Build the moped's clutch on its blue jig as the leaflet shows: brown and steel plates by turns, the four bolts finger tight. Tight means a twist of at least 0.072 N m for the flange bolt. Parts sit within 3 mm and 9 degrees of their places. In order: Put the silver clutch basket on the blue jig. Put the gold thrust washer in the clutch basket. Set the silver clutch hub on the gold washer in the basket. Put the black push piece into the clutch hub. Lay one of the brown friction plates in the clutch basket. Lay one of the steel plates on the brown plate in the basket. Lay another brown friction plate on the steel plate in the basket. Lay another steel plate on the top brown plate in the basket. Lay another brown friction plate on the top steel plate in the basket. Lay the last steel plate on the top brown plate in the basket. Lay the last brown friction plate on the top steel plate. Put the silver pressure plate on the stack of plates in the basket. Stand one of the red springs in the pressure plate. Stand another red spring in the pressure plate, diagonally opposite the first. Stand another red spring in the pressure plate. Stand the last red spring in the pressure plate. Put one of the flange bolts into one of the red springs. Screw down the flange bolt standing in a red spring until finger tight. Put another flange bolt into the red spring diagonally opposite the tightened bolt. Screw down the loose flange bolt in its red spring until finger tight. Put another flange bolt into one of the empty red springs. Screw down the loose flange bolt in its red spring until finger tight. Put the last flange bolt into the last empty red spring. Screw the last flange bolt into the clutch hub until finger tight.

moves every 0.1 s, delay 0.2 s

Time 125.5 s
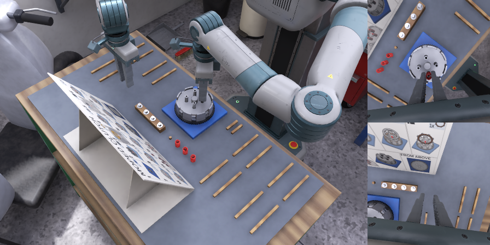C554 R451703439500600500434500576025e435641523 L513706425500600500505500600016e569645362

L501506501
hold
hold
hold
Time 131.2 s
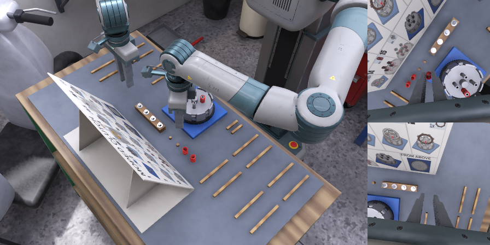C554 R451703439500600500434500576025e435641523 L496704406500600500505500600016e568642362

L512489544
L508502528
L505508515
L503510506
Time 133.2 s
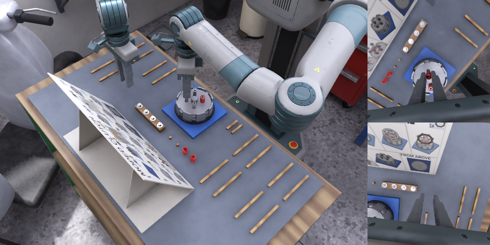C554 R451703439500600500434500576025e435641523 L501702426501600500505499600016e561643366

L501503500
L501499500
hold
hold
hold
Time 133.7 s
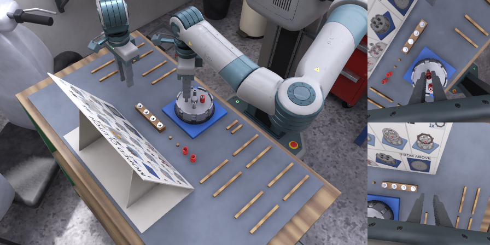C554 R451703439500600500434500576025e435641523 L501702426501600500505500600016e561643367

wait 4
L501500500
hold
hold
L501500499
L501501499
hold
L501502500
L501503500
L501505500
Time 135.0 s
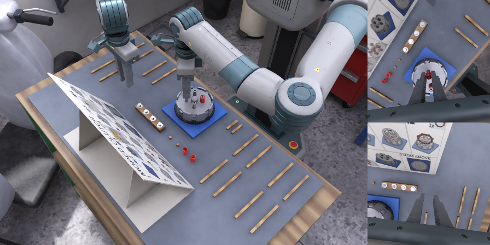C554 R451703439500600500434500576025e435641523 L500702425500600501505499600016e561643366

L501499500
hold
hold
hold
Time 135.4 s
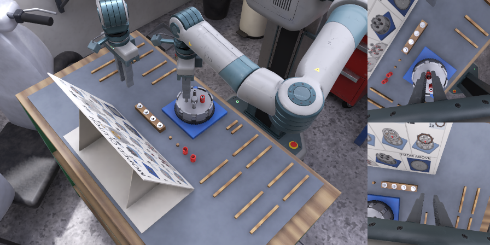C554 R451703439500600500434500576025e435641523 L500702425500600500505500600016e561643366

hold
hold
L502499500
hold
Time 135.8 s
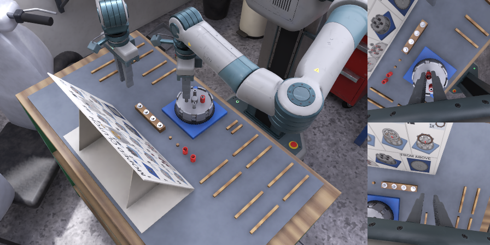C554 R451703439500600500434500576025e435641523 L500702425501600500505500600016e561643366

L501500500
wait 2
L501500501
hold
L501501501
hold
L501501500
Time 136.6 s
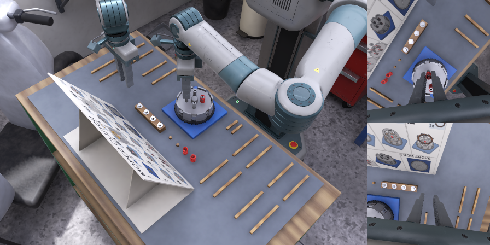C554 R451703439500600500434500576025e435641523 L500703425501600500505500600016e561644367

L501502500
L501504500
L501505500
L501506501
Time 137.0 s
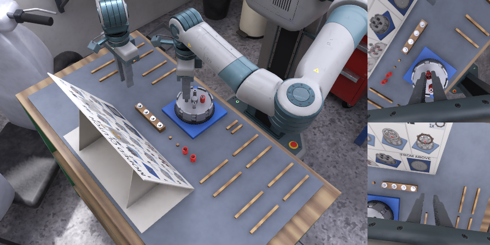C554 R451703439500600500434500576025e435641523 L500704425501600500505499600016e561644367

L501506501
L501507501
L501507500
L502507500
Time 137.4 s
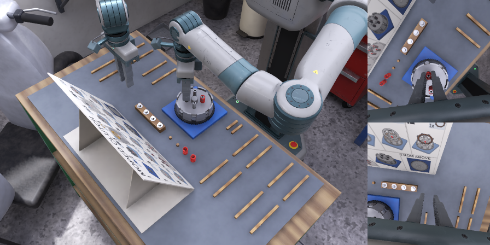C554 R451703439500600500434500576025e435641523 L500706425501600500505500600016e561646367

L502506500
hold
hold
hold
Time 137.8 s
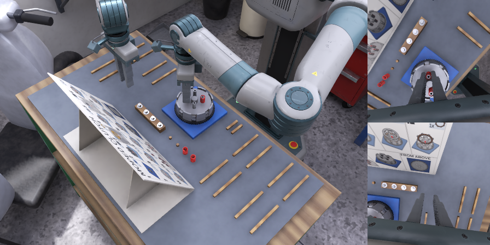C554 R451703439500600500434500576025e435641523 L500708425500600500505500600016e561647367

L501500500500500500515
L501500500500500500508
hold
hold
L501494500
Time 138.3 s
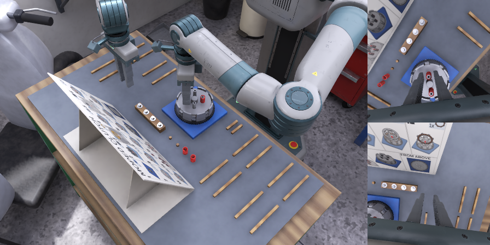C554 R451703439500600500434500576025e435641523 L500708425501600500505500600024e561647367

L501485500
L501477496500496501500
L501474489500487501500
L501478479500476500500
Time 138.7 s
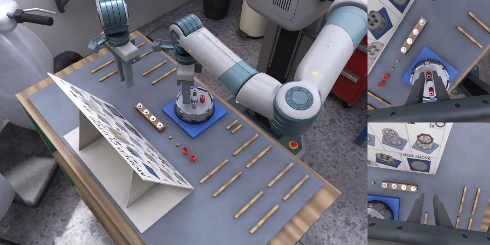C554 R451703439500600500434500576025e435641523 L500706425500600500505500600024e561645367

L501486469500465500500
L501492463500458500512
L501496460500454500500
L501498459500453500500
